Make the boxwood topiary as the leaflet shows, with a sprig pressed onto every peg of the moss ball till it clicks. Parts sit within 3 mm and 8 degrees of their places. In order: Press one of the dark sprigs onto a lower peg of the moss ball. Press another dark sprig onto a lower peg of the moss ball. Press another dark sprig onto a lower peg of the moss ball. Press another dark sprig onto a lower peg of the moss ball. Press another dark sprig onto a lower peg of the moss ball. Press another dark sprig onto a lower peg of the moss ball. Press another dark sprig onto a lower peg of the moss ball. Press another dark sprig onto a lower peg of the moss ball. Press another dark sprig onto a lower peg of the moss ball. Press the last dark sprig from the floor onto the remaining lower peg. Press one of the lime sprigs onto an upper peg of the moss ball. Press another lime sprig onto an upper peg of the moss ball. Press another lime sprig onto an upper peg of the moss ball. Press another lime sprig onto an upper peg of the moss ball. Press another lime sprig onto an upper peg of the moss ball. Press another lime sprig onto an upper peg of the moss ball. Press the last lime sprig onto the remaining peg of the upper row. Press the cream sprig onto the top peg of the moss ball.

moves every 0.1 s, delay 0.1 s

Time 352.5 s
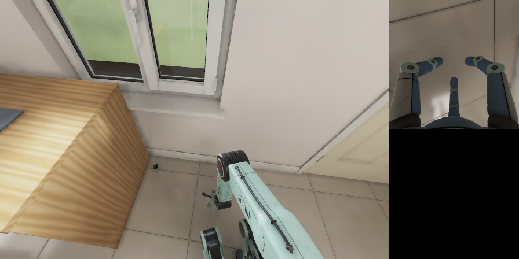C550 R532776331493595530580487558051t500466646i529516647m471517647e533630320 E488550

B514504510
B514504511
B514504511
B515505511
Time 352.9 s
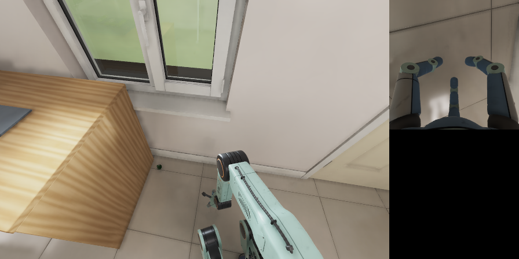C550 R532776331493595530580487558051t500466646i529516647m471517647e533630320 E488550

B515505512
B515505512
B515504512
B516504512
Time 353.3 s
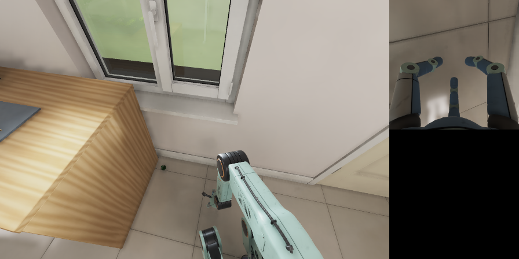C550 R532776331493595530580487558051t500466646i529516647m471517647e533630320 E488550

B516505512
B516505512
B516505512
B517505512
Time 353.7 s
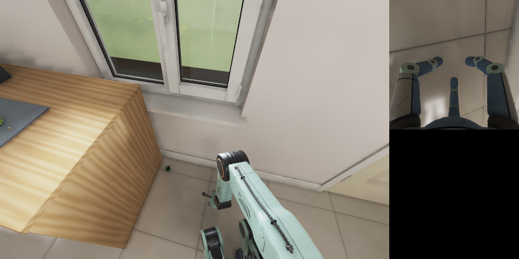C550 R532776331493595530580487558051t500466646i529516647m471517647e533630320 E488550

B517505513
B517505513
B517505513
B517505513
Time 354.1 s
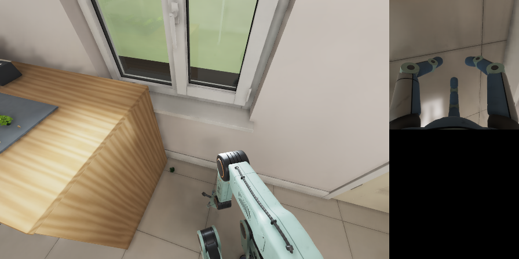C550 R532776331493595530580487558051t500466646i529516647m471517647e533630320 E488550

B517506513
B517506513
B517505513
B516505513
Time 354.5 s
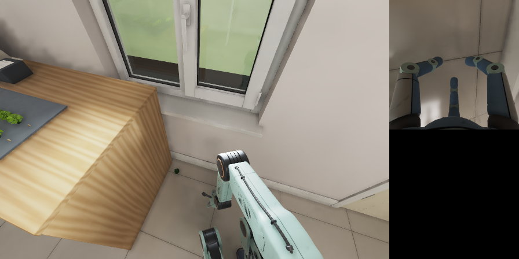C550 R532776331493595530580487558051t500466646i529516647m471517647e533630320 E488550

B517505513
B517505513
B517505513
B517505513
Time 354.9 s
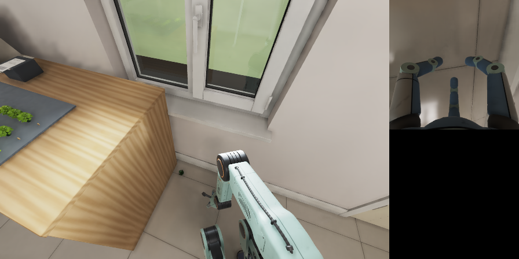C550 R532776331493595530580487558051t500466646i529516647m471517647e533630320 E488550

B516505513
B516505512
B516505512
B516505512
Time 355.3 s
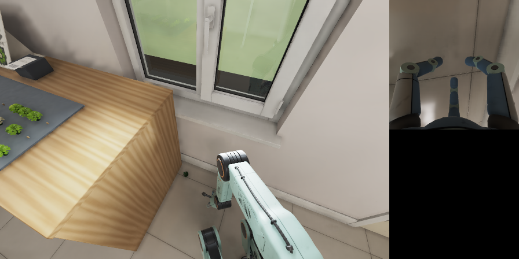C550 R532776331493595530580487558051t500466646i529516647m471517647e533630320 E488550

B515505512
B515505512
B515504511
B515504511
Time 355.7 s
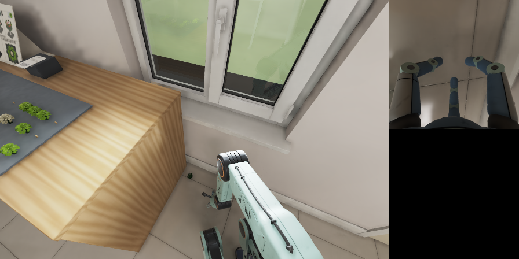C550 R532776331493595530580487558051t500466646i529516647m471517647e533630320 E488550

B514504511
B514505511
B513504510
B513504510
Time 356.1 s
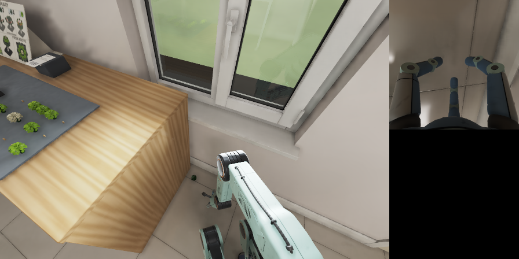C550 R532776331493595530580487558051t500466646i529516647m471517647e533630320 E488550

B513504510
B513504510
B512503509
B511503509
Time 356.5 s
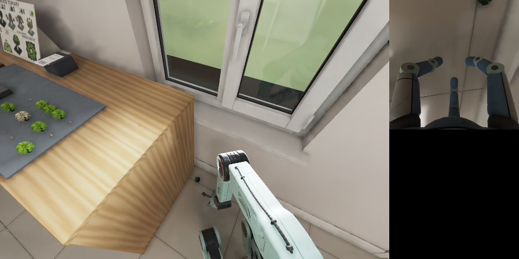C550 R532776331493595530580487558051t500466646i529516647m471517647e534630320 E488550

B511503508
B510504508
B510503508
B510503507
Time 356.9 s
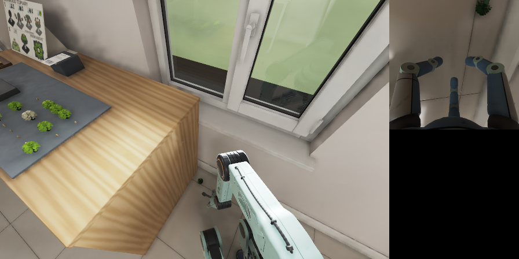C550 R532776331493595530580487558051t500466646i529516647m471517647e534630320 E488550

B509503507
B508503507
B508502506
B508502505
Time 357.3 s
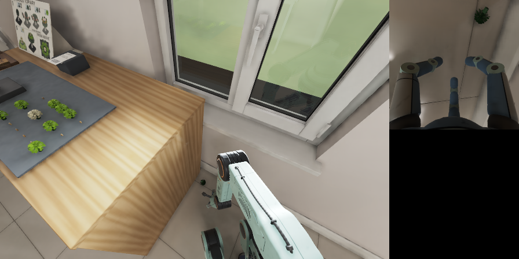C550 R532776331493595530580487558051t500466646i529516647m471517647e534630320 E488550

B507502505
B506502505
B505501504
B505501504
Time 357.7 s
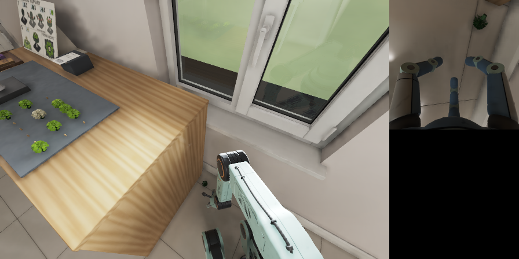C550 R532776331493595530580487558051t500466646i529516647m471517647e534630319 E488550

B504501503
B504502503
hold
B503501502
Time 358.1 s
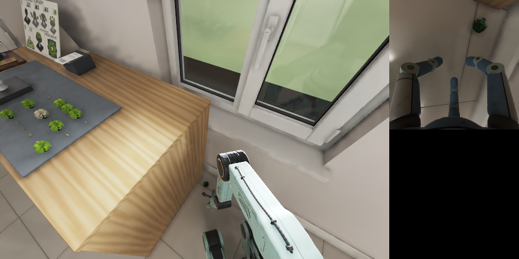C550 R532776331493595530580487558051t500466646i529516647m471517647e534630319 E488550

hold
B501500501
hold
hold
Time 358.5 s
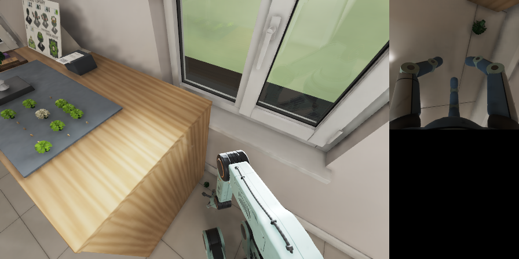C550 R532776331493595530580487558051t500466646i529516647m471517647e534630319 E488550

hold
hold
hold
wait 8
R500501500500498499500t500498500i502502500m498501500
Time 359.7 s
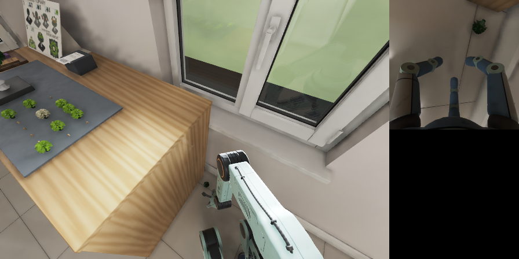C550 R532776331493595530580487558051t500466646i529516647m471517647e534630319 E488550

R500502501501495499500
R500502502502492499500
R500503502502489498500
R500504503503487497500
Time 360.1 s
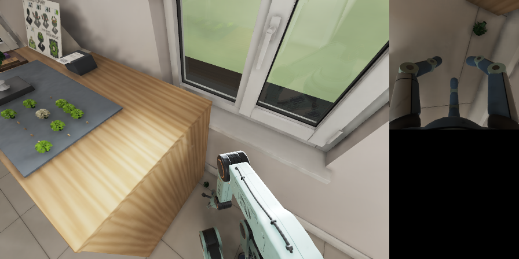C550 R531777331492595531574485565055t500464647i531518647m469518647e535631319 E488550

R500504503504485496500
R500505502504484496500
R499505503504484496500
R499504503504484496500
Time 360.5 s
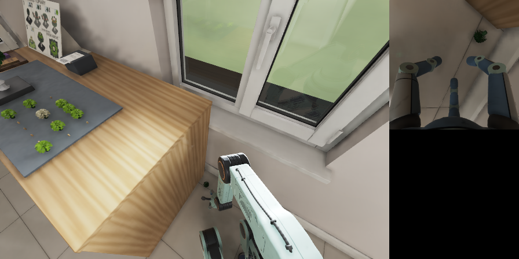C550 R531779332490593534557477579056t500464647i531518647m469518647e536634318 E488550

R500504502504483496500
R500504502504483496500
R500504502504484495500
R499504502505484495500
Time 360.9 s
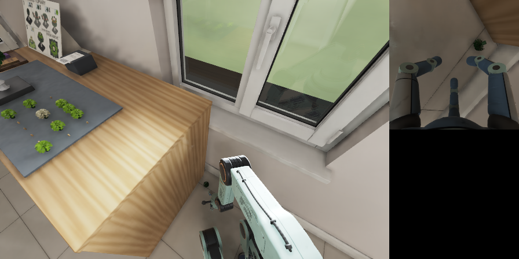C550 R531781334487592537534469589056t500464647i531518647m469518647e537637317 E488550

R499505502505484496500
R499505502504484496500
R499504502504485495500
R500504502505485495500
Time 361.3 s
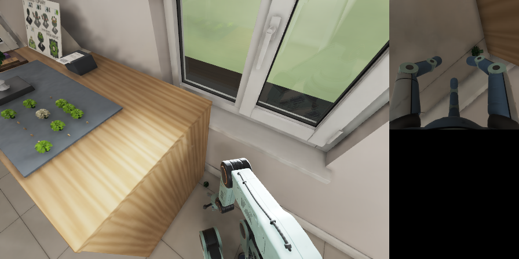C550 R530783335484590540509461592056t500464647i531518647m469518647e538640316 E488550

R500504502505484495500
R499503501505484495500
R499503501505484495500
R499504501506485495500
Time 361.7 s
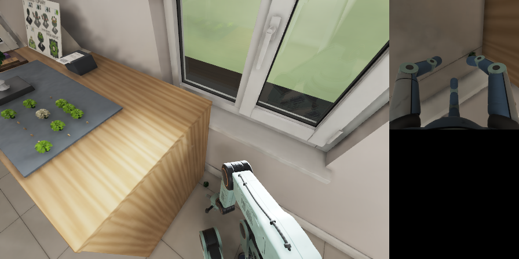C550 R530784335481589542484455588056t500464647i531518647m469518647e540642314 E488550

R499504501506485495500
R499503501505485495500
R499503501505484494500
R499504501506485494500
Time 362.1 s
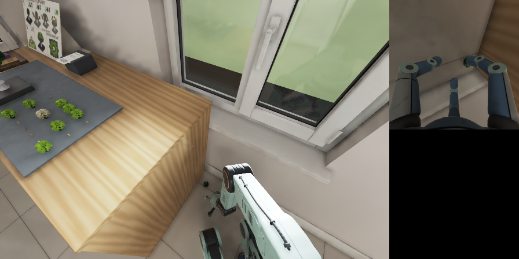C550 R530786336478587545461450577056t500464647i531518647m469518647e541645313 E488550

R499504500506485495500
R499502500505487496500
R499501501504489496500
R499502500503492497500
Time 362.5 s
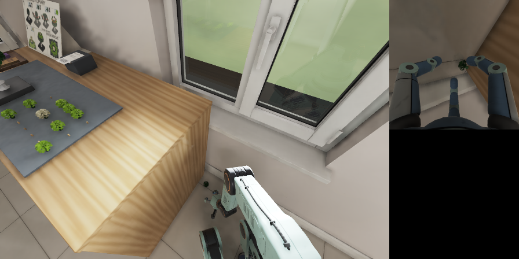C550 R529787336475585547442448563056t500464647i531518647m469518647e542647312 E488550

R500502499502495498500
hold
R500500500501499499500
hold
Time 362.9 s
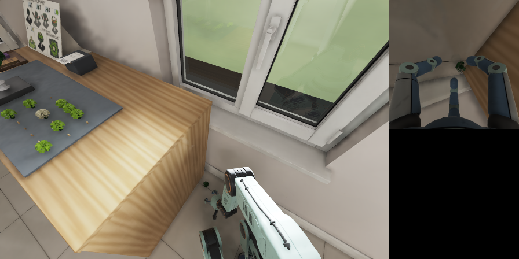C550 R529787336474584547437448557056t500464647i531518647m469518647e543648311 E488550

hold
hold
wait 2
B502500500
B504500500
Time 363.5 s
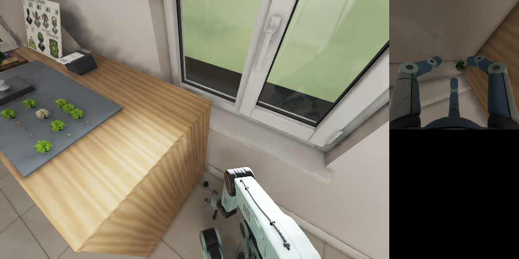C550 R529787336474584548436448557056t500464647i531518647m469518647e542648311 E488550

B506500500
B508500500
B510500500
B511500500
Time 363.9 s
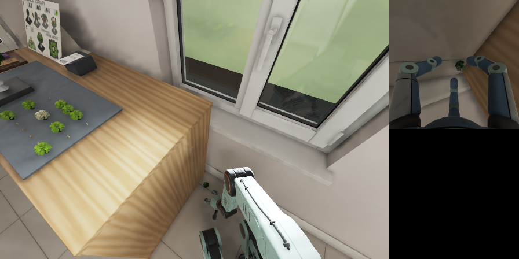C550 R529787336474584548436448557056t500464647i531518647m469518647e542648312 E488550

B513500500
B514500500
B515500500
B515500500
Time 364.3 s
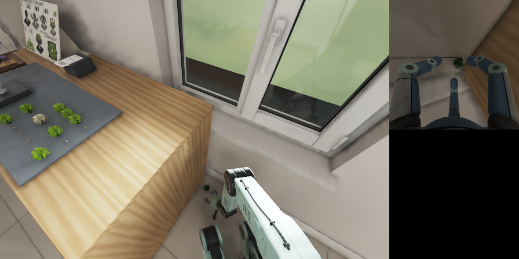C550 R529787336474584548436448557056t500464647i531518647m469518647e542648312 E488550

B516500500
B516500500
B516500500
B516500500
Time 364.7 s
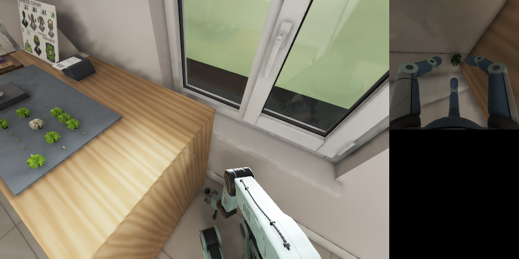C550 R529787336474584548436448557056t500464647i531518647m469518647e542648312 E488550

B515500500
B514500500
B513500500
B512500500
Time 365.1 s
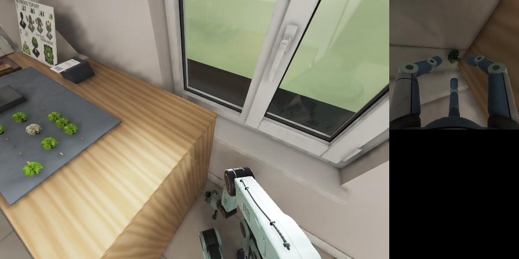C550 R529787336474584548436448557056t500464647i531518647m469518647e542648312 E488550

B511500500
B509500500
B507500500
B505500500
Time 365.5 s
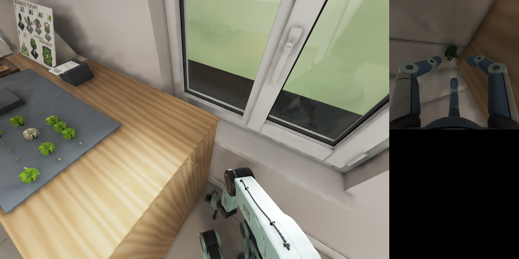C550 R529787336474584548436448557056t500464647i531518647m469518647e543648311 E488550

hold
hold
hold
R499501500
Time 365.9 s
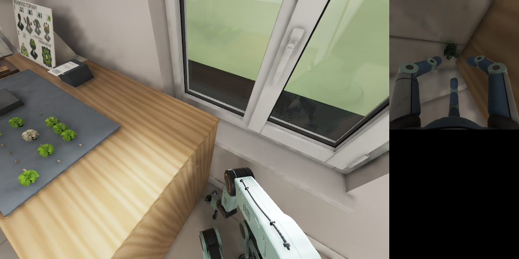C550 R529787336474584548436448557056t500464647i531518647m469518647e543648311 E488550

R498503501500499500500
R497504501
R497504501500499501500
R498505500
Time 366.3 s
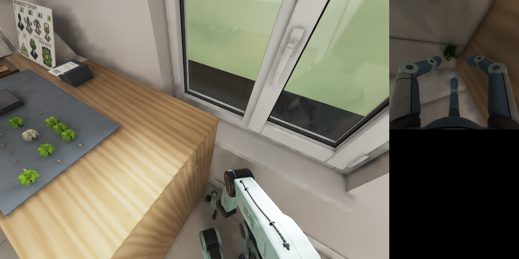C550 R528789336474584548436448556056t500464647i531518647m469518647e542649310 E488550

R499506500
R499506500
R500505500
R500505501
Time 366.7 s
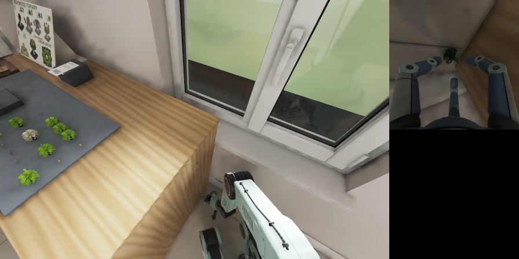C550 R527791337473584547436448556056t500464647i531518647m469518647e543652308 E488550

R500506500
R499506501
R499505501
R499505502
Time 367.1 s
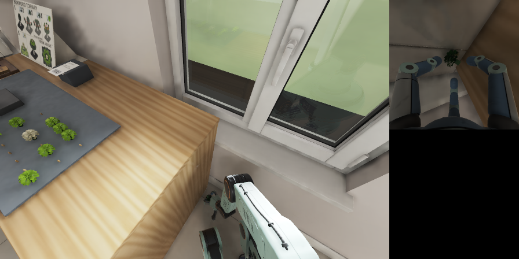C550 R527793337473584547436448556056t500464647i531518647m469518647e543654307 E488550

R499506501
R499506501
R499505502
R499505503
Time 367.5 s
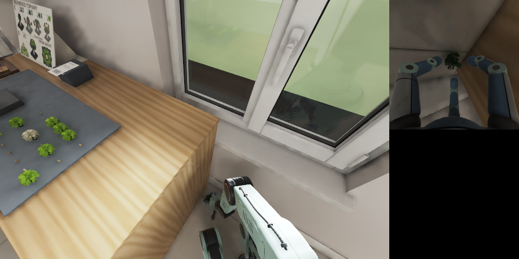C550 R527796338473584547436448556056t500464647i531518647m469518647e543657305 E488550

R499505502
R498505502
R498505502
R499505503
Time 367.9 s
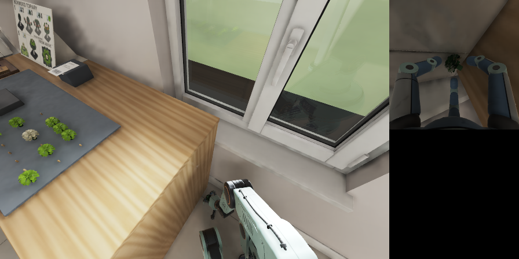C550 R526798339473584547436448556056t500464647i531518647m469518647e543659302 E488550

R499505502
R499504502
R499502502
hold
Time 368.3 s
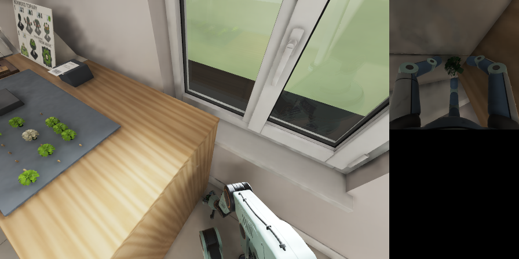C550 R526800340473584547436448556056t500464647i531518647m469518647e543661300 E488550

R500501500
hold
hold
hold
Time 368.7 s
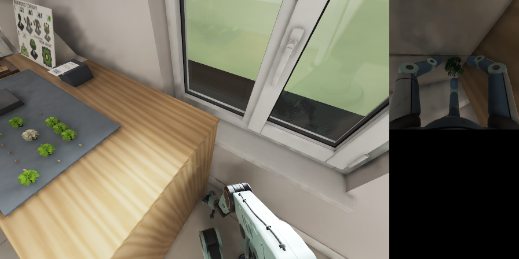C550 R526800340473584547436448556056t500464647i531518647m469518647e543662300 E488550

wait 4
R499499501
R497499501t500505500i495497500m505497500
R497499501
R498498501t500505500m505497500
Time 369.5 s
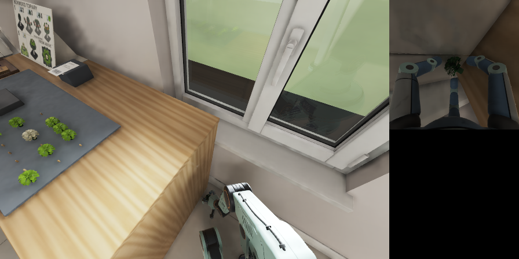C550 R525800340473584547436448556051t500467647i529517647m471517647e542661300 E488550

Rt500505500i495497500m505497500
Rt500505500i495497500m505497500
R500499500t500505500i495497500m505497500
Rt500505500i495497500m505497500
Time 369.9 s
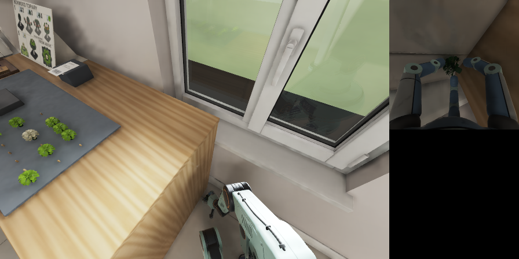C550 R524799340473584547436448556037t500473646i523514647m477513647e542661301 E488550

Rt500505500i495497500m505497500
Rt500505500i495497500m505497500
Rt500500501i495497500m501499500
Rt500499500i495497500m500500499
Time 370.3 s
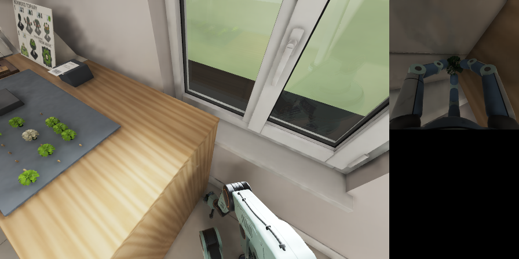C550 R524799340473584547436448556026t500478647i518511647m482511647e542660301 E488550

Rt500503499i497498498m505497498
Rt500505498i496497497m506497497
Rm506497498
hold
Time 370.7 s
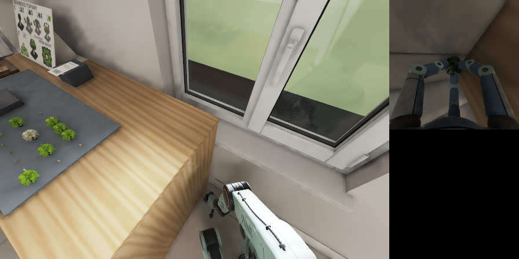C550 R524799340473584547436448556022t500479647i514509646m484510646e542660301 E488550

Ri498498499m504497499
Rm503496499
hold
hold
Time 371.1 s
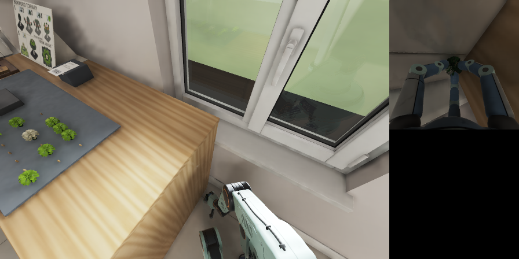C550 R524799340473584547436448556022t500479646i514509646m484510647e542660301 E488550

R500500500
R500498500
R500496500
R500494500
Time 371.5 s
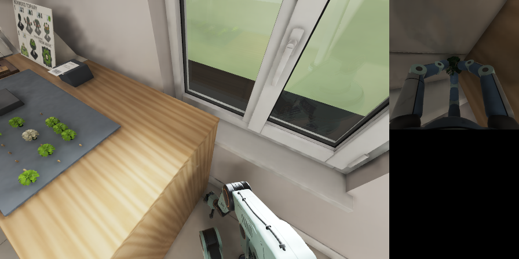C550 R524799340473584547436448556018t500481646i513508645m485508646e542659302 E488550

R500493499t500502500m502499499
R500492500i499499500m502500499
R501491500t500502501i499499501m502500501
R500503499t500503501i499499502
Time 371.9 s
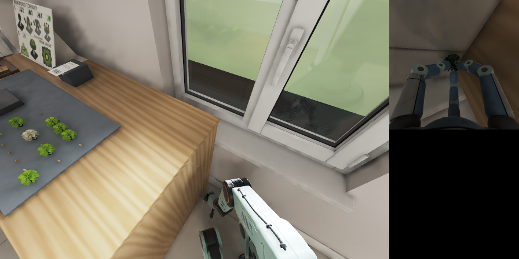C550 R524795340473584547436448556014t500483646i512507645m488507645e541656305 E488550

Rt500503501i498499502m502499502
Rt500504501i497498501m503498501
Rt500505500i495497500m504498500
Rt500506500i494497500m505497500
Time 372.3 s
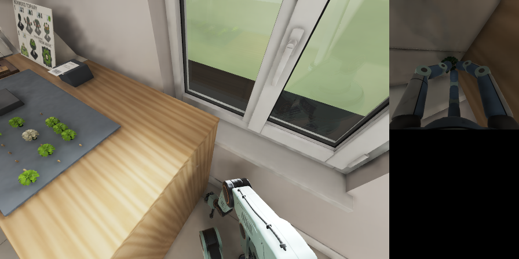C550 R524796340473584547436448556008t500487647i510506647m490506647e541657304 E488550

Rt500506500i494497500m505497500
Rt500505500m505497500
Rt500501499i497498498m503498498
R500500500i498499497m501499497
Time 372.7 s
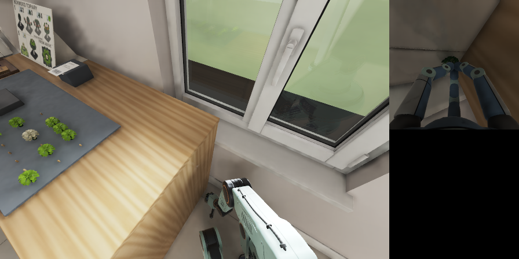C550 R524796340473584547436448556000t500492648i507504649m493505648e541657304 E488550

R501499500t500498499i501500498m499500498
R501497499t500497499i503502499m497502499
R501496499t500497500i503502500
R501496499t500489500i510506500m490506500
